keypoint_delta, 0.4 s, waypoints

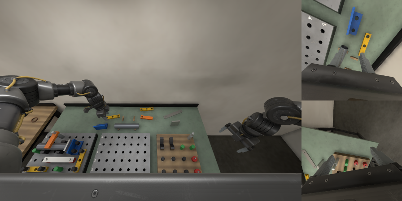R 451 585 184, 0 100 0, 42 0 -91, 110. L -336 670 389, 0 100 0, -19 0 98, 50. Base. Head 0 51. Camera 812, 0 78 63, 100 0 0

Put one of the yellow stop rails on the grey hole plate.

R501501501499500501499499501 L490578569499501499499501499 B500500500
